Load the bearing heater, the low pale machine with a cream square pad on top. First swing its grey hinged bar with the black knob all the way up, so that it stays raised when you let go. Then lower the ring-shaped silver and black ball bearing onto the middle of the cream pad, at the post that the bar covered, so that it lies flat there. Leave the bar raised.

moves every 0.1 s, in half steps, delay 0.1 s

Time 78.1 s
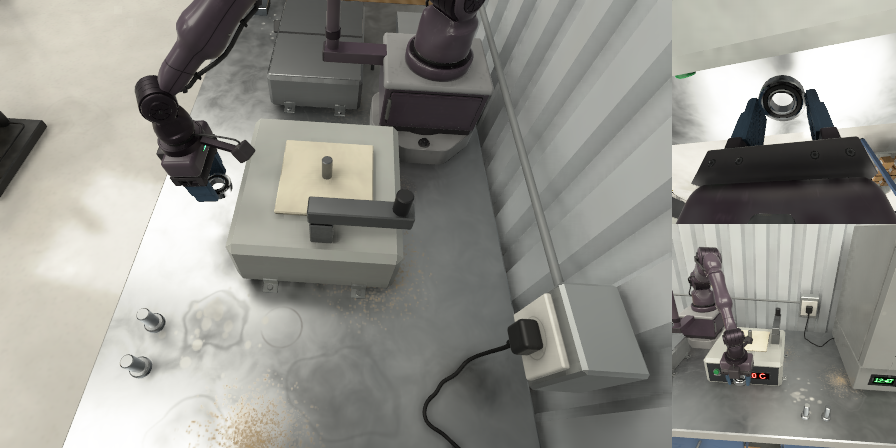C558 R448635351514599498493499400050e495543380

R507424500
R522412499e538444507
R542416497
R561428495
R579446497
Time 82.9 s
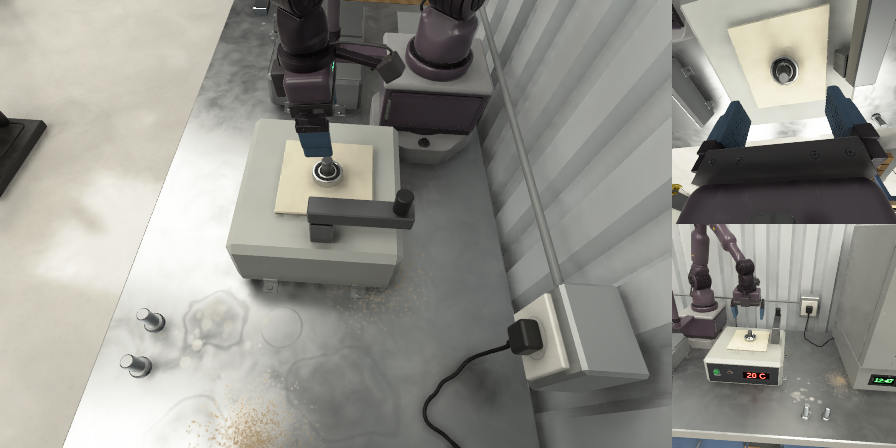C558 R498595348514599498493498400093e535506395

hold
R500500500
hold
hold
hold
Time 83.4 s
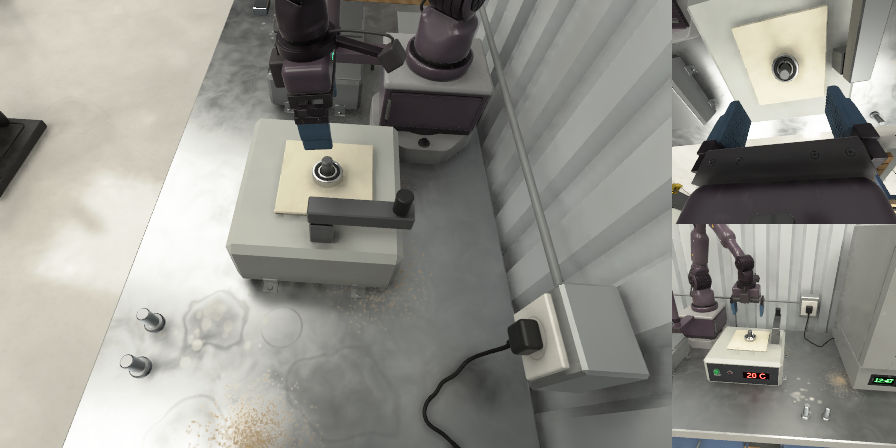C558 R498593348514599498493499400093e536506396

hold
hold
hold
hold
hold
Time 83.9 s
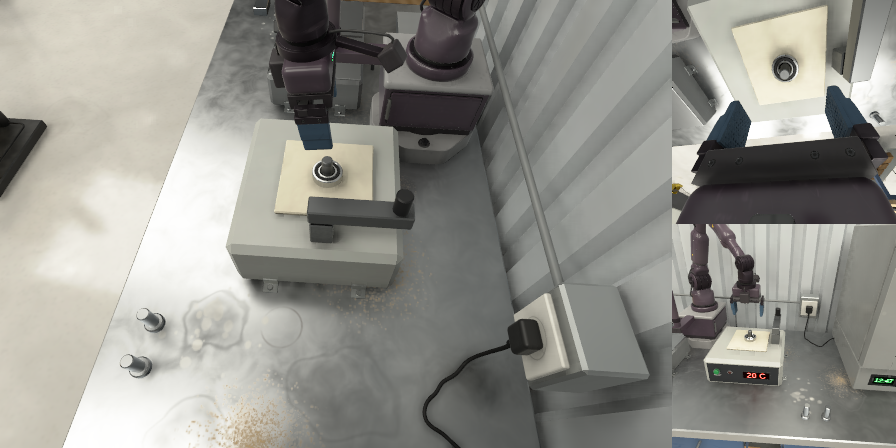C558 R498593348514599498493499400093e536506396

done
